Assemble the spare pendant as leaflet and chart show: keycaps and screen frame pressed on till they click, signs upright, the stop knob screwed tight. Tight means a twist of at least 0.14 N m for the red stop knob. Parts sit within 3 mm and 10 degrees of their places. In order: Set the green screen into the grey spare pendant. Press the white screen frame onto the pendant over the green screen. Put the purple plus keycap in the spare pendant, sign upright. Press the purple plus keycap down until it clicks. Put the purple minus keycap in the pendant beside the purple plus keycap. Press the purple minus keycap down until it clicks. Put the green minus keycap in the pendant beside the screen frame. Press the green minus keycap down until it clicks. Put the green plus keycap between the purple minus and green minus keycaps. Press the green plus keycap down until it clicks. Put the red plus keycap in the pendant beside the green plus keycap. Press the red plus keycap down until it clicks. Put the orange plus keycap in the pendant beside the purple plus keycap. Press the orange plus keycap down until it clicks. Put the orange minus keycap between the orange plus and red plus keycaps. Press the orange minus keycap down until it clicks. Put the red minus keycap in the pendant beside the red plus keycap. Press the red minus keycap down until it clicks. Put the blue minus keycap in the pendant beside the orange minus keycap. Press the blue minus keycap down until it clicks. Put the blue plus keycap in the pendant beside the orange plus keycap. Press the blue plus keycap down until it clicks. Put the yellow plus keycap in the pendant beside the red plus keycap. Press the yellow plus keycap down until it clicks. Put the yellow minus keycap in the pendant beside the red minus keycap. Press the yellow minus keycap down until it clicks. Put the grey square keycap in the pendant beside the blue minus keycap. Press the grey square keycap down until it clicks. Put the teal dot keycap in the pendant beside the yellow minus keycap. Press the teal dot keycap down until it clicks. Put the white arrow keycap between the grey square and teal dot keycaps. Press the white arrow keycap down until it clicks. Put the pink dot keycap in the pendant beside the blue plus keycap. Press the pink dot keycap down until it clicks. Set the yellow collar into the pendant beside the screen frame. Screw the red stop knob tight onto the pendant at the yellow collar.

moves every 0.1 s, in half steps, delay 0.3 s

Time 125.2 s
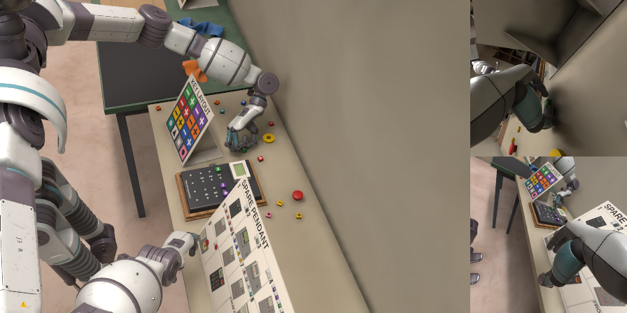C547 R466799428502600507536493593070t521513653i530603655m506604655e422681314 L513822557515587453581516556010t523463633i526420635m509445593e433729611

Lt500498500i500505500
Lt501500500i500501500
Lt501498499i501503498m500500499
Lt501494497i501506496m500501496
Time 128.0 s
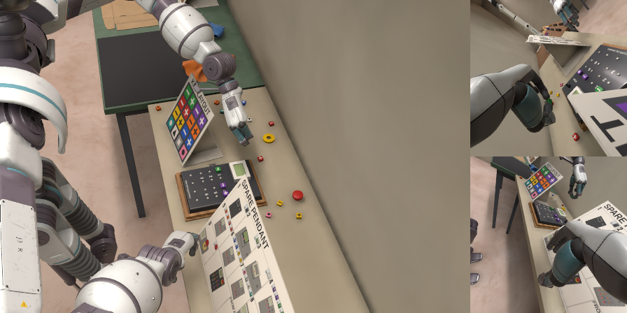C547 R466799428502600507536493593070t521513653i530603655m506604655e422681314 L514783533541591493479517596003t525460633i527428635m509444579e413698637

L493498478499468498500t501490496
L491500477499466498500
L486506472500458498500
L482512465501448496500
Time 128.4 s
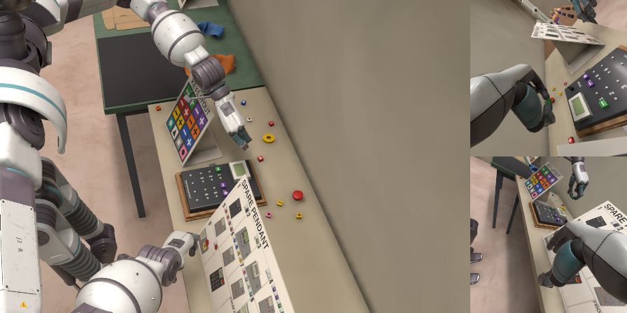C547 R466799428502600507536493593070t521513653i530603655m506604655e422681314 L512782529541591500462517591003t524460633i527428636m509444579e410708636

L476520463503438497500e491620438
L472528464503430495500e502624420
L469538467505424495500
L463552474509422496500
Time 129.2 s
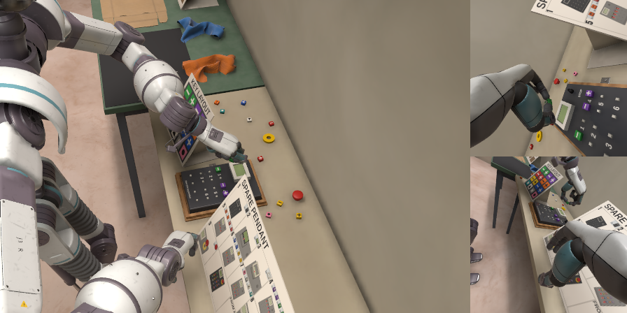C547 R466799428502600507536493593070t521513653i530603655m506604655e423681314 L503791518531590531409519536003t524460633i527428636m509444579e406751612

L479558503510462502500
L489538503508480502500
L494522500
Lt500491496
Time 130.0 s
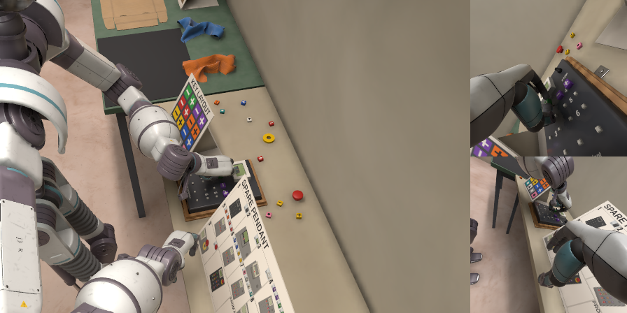C547 R466799428502600507536493593070t521513653i530603655m506604655e422681314 L494809518507587549403518484003t524460633i527428636m509444579e404772586

hold
hold
hold
L496502493500488500500
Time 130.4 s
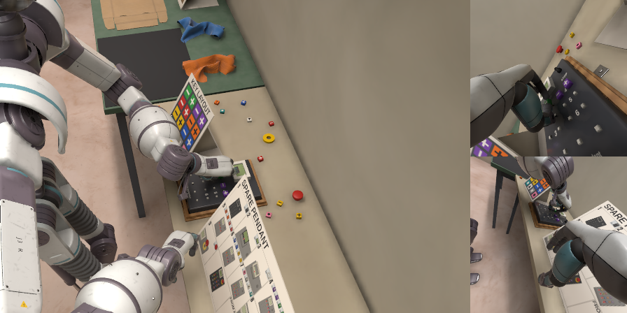C547 R466799428502600507536493593070t521513653i530603655m506604655e422681314 L494809518507587549403517484004t524460633i527428635m509444579e404772586

L493502486500480500500
L494504490500484500500t500495498i501506497
L501504502t500495499i501505498
L507508512
L507508512
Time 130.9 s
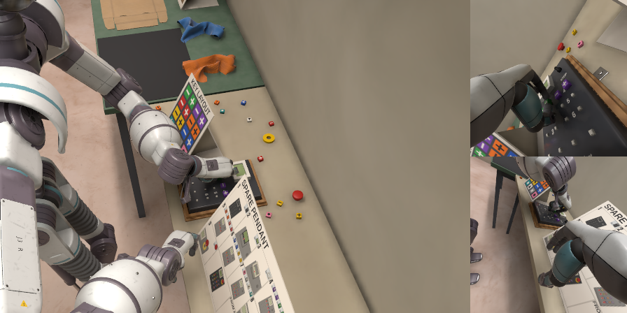C547 R466799428502600507536493593070t521513653i530603655m506604655e423681314 L492810517503587549405517475004t524460633i527428635m509444579e405774581

L504506507
L502504500
L500504498
hold
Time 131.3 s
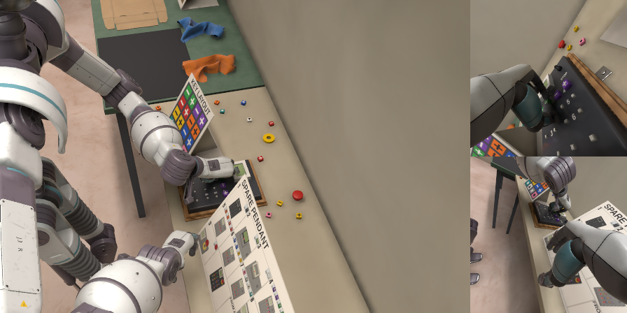C547 R466799428502600507536493593070t521513653i530603655m506604655e422681314 L494811519502587550405517474004t524460633i527428636m509444579e405774582

hold
hold
L500500502
L501502502
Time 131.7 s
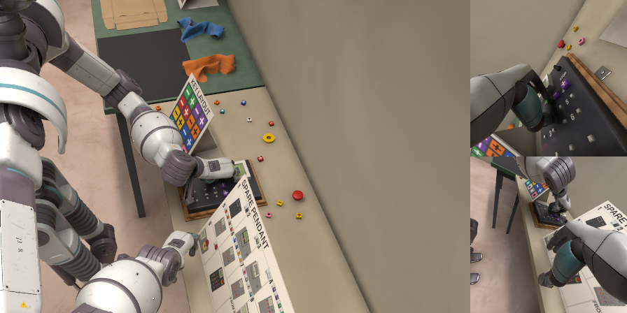C547 R466799428502600507536493593070t521513653i530603655m506604655e422681314 L494812518503587550405517474004t523460633i527428636m509444579e405774581

hold
L501502502
Lt501494498i501506497
Lt501495498
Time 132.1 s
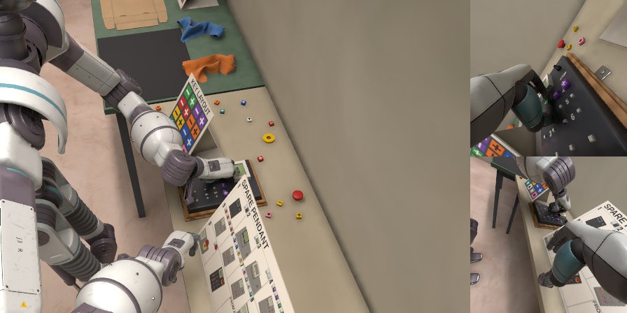C547 R466799428502600507536493593070t521513653i530603655m506604655e422681314 L494812519503587550405518474004t524460633i527428636m509444579e404774581

Lt501493497i501507496
Lt501492497i502508496
L500502500t500494498i501506497
Lt500498499i500502499
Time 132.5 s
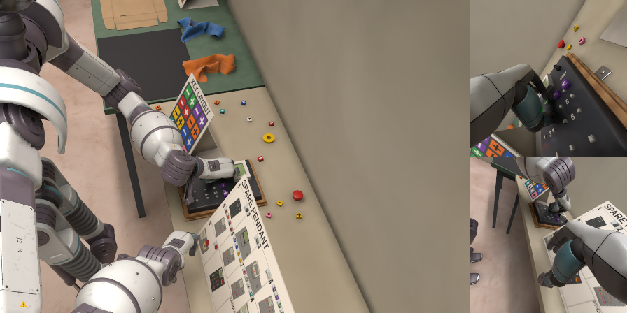C547 R466799428502600507536493593070t521513653i530603655m506604655e422681314 L494812519503587550405518474004t524460633i527428636m509444579e404774582

L500504500t500501500i499500500
L500502500i500499500
L500498500t500501500i500499500
L500494500t500502501i500499500
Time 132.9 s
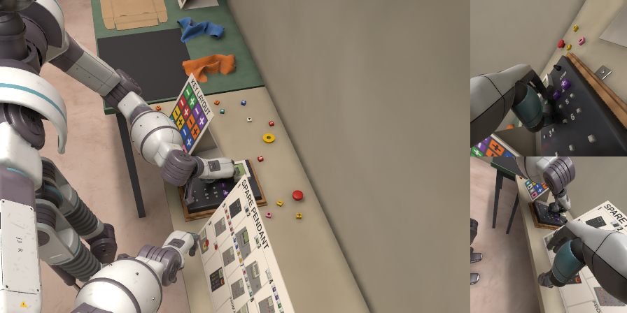C547 R466799428502600507536493593070t521513653i530603655m506604655e422681314 L494812519503587550405518474004t524461633i527427636m509444579e404774581

L500490502t500504500i499497499
L501482502496500499500t500506500i499493499m500501504
L503478503490500498500t500503500m500501508
L507486506477500492500t501500500m500502509
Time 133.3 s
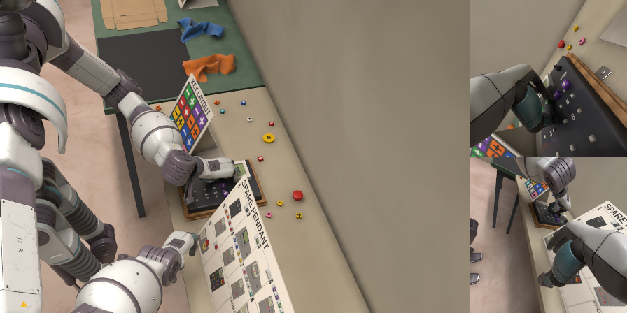C547 R466799428502600507536493593070t521513653i530603655m506604655e423681314 L494811519502587550405517474007t524463633i527425636m509444579e404774582

L510496511466500487500t501498500i500499500m500500508e460496537
L513502514458500485500m500500506e449494547
L516502517456500485500t500499500e445490548
L513504514458500485500m500500502e444492544
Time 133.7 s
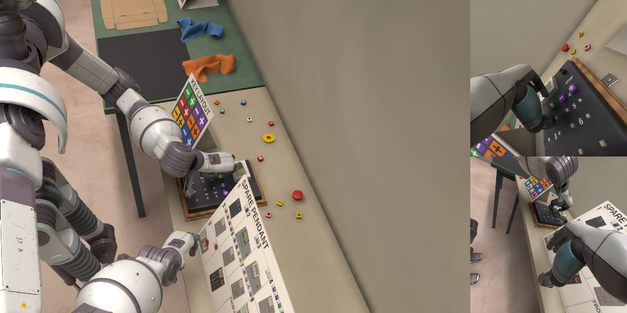C547 R466799428502600507536493593070t521513653i530603655m506604655e423681314 L495808519507593537406518472012t524465633i526419635m509446588e400774586

L512502511464500487500e451492537
L505510505480500491500m500500501e468496521
L503514503
L500518498
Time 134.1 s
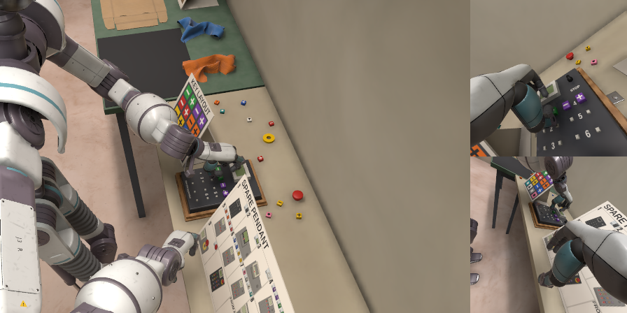C547 R466799428502600507536493593070t521513653i530603655m506604655e423681314 L498809521516598510408518467011t524464633i526419635m509446592e390772594

L500522500
L500518500500500500500
hold
L503516503t501502503
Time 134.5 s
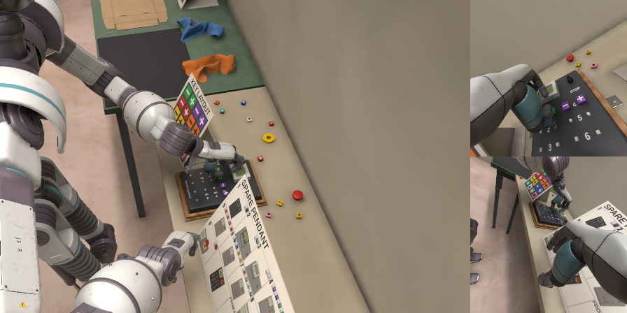C547 R465799428502600507536493593070t521513653i530603655m506604655e422681314 L499811521518598507408519466009t523463631i526419635m509446593e388772595

Lt501503504
L503512503
L503500503t502504505
L503488503t502506505i500499500
L504478501500502498500t502507504
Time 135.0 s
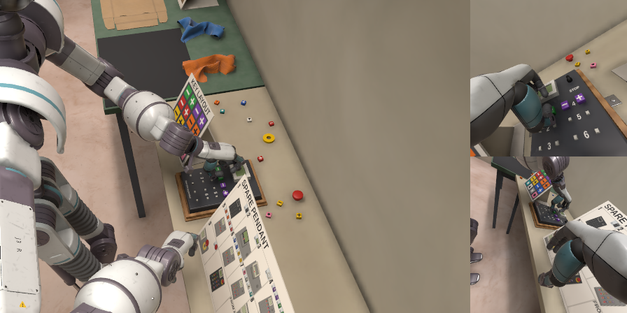C547 R465799428502600507536493593070t521513653i530603655m506604655e422681314 L498811521517598506408518466008t523462631i526419635m509446593e388772595

L504470501500506498500
L512450503503522497500t499500498e515470537
L521434507506540493500t499498497e521446565
L532430514504554491500e520426585
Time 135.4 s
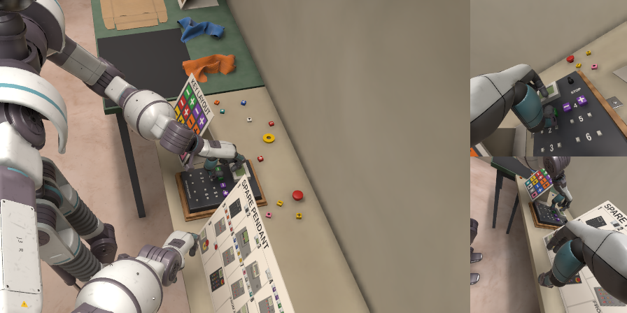C547 R466799428502600507536493593070t521513653i530603655m506604655e423681314 L499808521518598506408519467015t526467636i526419635m509446593e389771596

L537440518502562492500e513412594
L542450521498566491500e513402594
L546458524496568493500
L545472528493564494500
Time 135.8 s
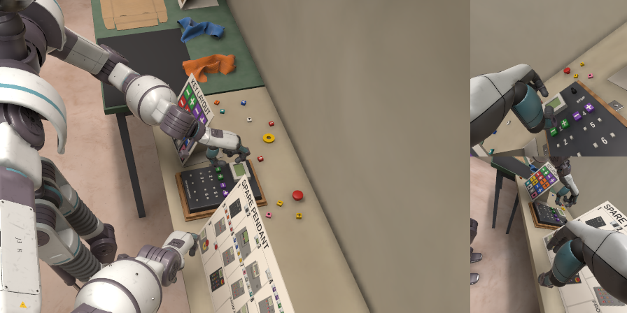C547 R466799428502600507536493593070t521513653i530603655m506604655e422681314 L504795522524597504403524496014t525466633i526418635m509446593e393758611

L548476531493558496500
L544486530492548500500
L537494526491538502500
L528500521491530502500
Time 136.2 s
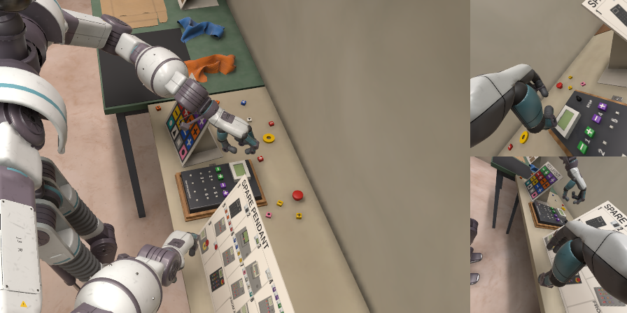C547 R466799428502600507536493593070t521513653i530603655m506604655e422681314 L513788526528596492412529538014t525466633i526418635m509446593e397738627

L526502521493526502500
L526502521495524503500
L527506523495524503500e540446504
L529512526497524505500e533478494
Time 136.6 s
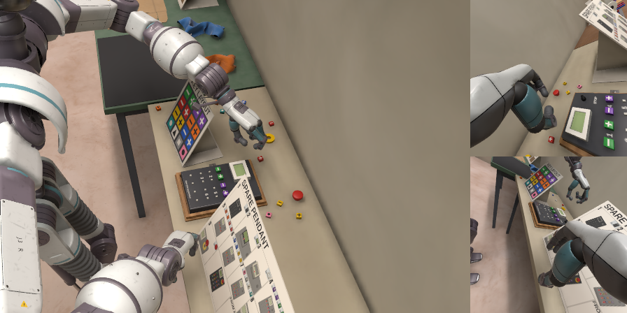C547 R466799428502600507536493593070t521513653i530603655m506604655e422681314 L519786530524595483423530557014t525466633i526418635m509446593e403726631

L529516526497526505500e523512483
L525522523496526507500e517540475
L525518525497526505500e516550469
L528534530500530508500e526562455
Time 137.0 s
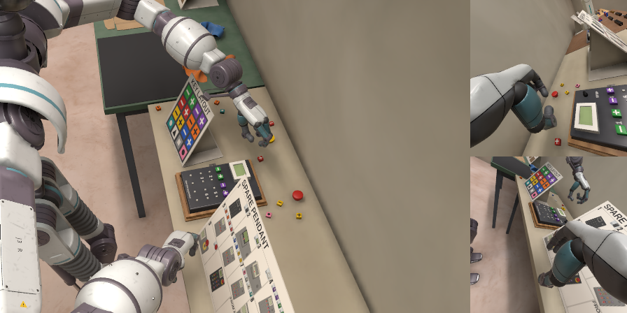C547 R466799428502600507536493593070t521513653i530603655m506604655e422681314 L525788535518595476435530570014t525466633i526418635m509446593e412717631

L530560545503538513500
L523588549504540517500
L515598547506538516500
L503594538509530513500
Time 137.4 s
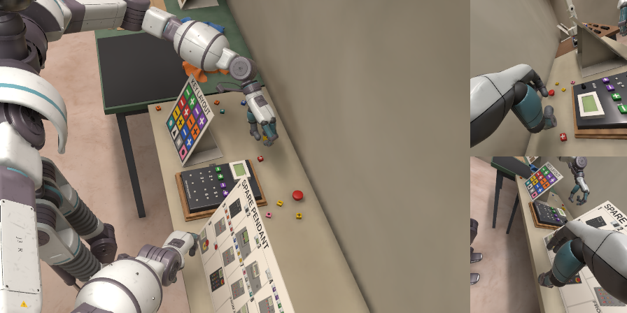C547 R466799428502600507536493593070t521513653i530603655m506604655e422681314 L530794541508596472449528582013t525466633i526418635m509446593e417728623

L497578528508520508500
L496556517507510506500e528506470
L498534508505504503500e517500484
L501514504
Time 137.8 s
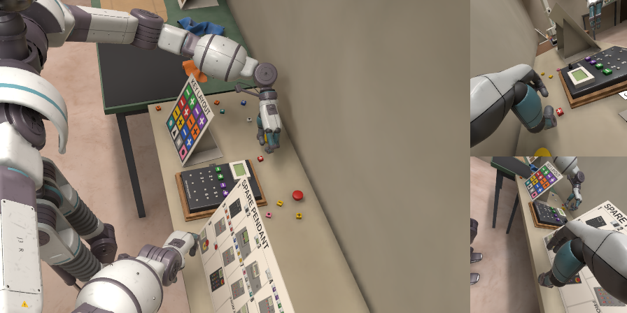C547 R466799428502600507536493593070t521513653i530603655m506604655e423681314 L532811549493596474467522592013t525466633i526418635m509446593e427734613

hold
hold
hold
hold
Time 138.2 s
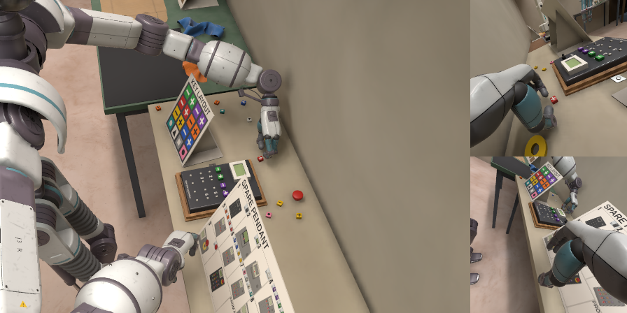C547 R466799428502600507536493593070t521513653i530603655m506604655e422681314 L531819552489597477471519594013t525466633i526418635m509446593e430735608

hold
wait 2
Le505492503
Le512476509
L500500500e517462513
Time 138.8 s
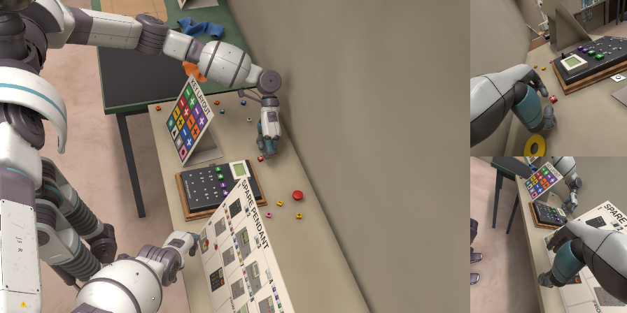C547 R466799428502600507536493593070t521513653i530603655m506604655e422681314 L531819552489597478471518594013t525466633i526418635m509446593e430735608

Le520458511
Le520460511
Le520460509
Le521460507
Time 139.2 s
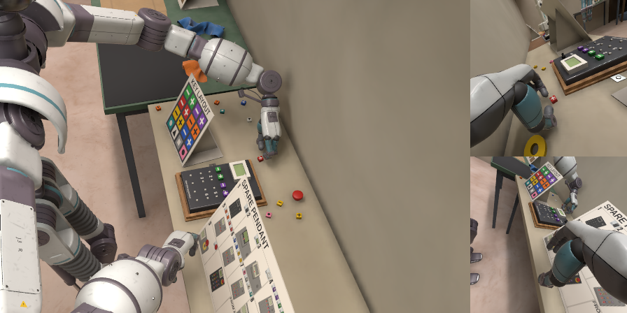C547 R466799428502600507536493593070t521513653i530603655m506604655e422681314 L531819552489597478471518594013t525466633i526418635m509446593e433729610

Le522460503
Le522460501
Le523464500
L500500502
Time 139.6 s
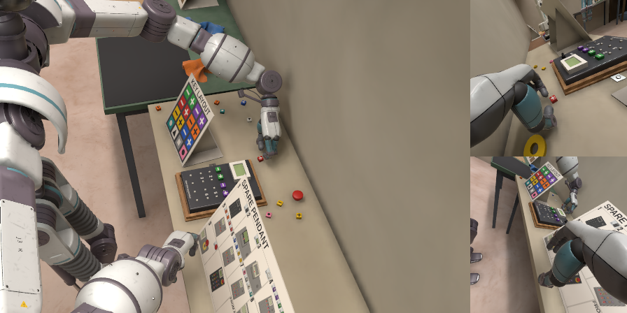C547 R466799428502600507536493593070t521513653i530603655m506604655e422681314 L531819552489597478471518594013t525466633i526418635m509446593e437720612

hold
hold
hold
L498494500500496500500
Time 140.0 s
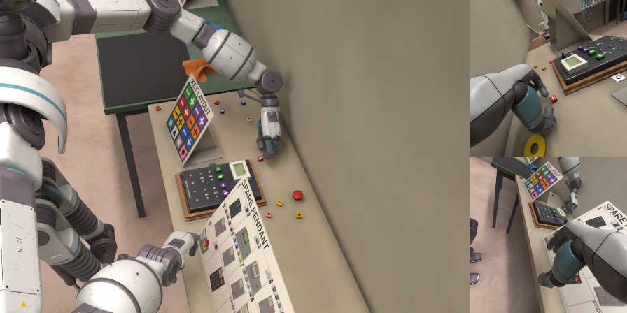C547 R466799428502600507536493593070t521513653i530603655m506604655e422681314 L531819552489597478471518594013t525466633i526418635m509446593e440716612

L496490499500488500500t500499500i500501500
L494492499500476500500t500496499i501504499m500500498e466502531
L492500500500470500500t499500500i500501500m500499500
L493506502500476500500t499500500i500499500
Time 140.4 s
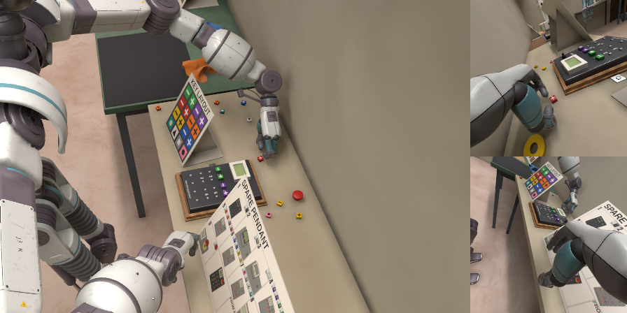C547 R466799428502600507536493593070t521513653i530603655m506604655e422681314 L531818552490597477467518593013t525466633i526419635m509446593e439715614

L498506501498488500500m500500501
L500506498498496500500
hold
hold
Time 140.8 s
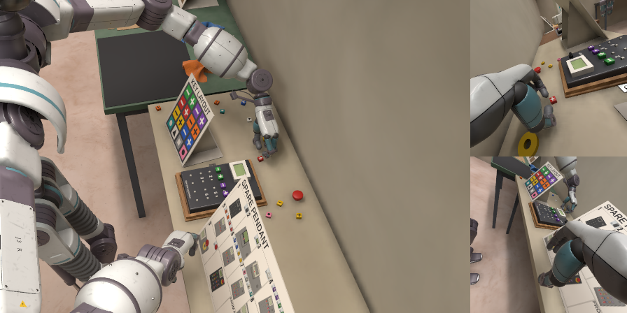C547 R465799428502600507536493593070t521513653i530603655m506604655e422681314 L530818552493597476453518586012t524465633i526419635m509445593e433716618

hold
hold
hold
hold
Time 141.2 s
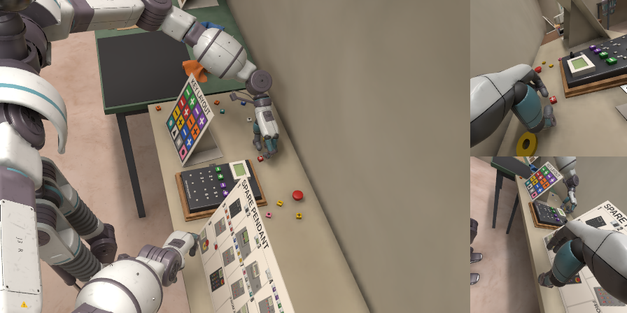C547 R466799428502600507536493593070t521513653i530603655m506604655e422681314 L530819552494597475453519586012t524465633i526419635m509446593e432716618

L494502482500498500500
L489504468
L490508473
L499508489
L500512500
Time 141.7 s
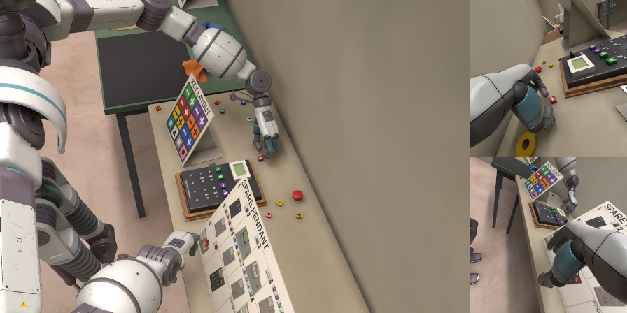C547 R466799428502600507536493593070t521513653i530603655m506604655e422681314 L529819550494597475452519586012t524465633i526419635m509446593e432716619

L501512502
L500510500
L500508498
hold
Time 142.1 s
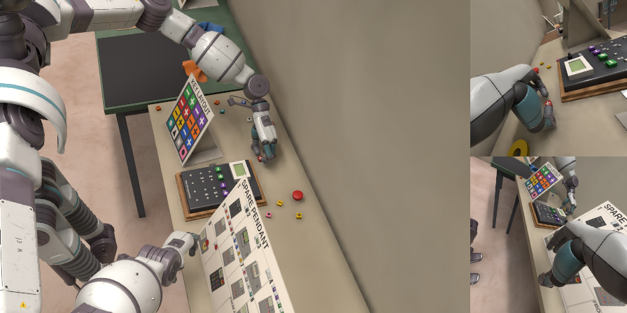C547 R466799428502600507536493593070t521513653i530603655m506604655e422681314 L528821547494597475452519586012t524465633i526419635m509446593e432718618

hold
hold
hold
L500500500t501499500i500501500
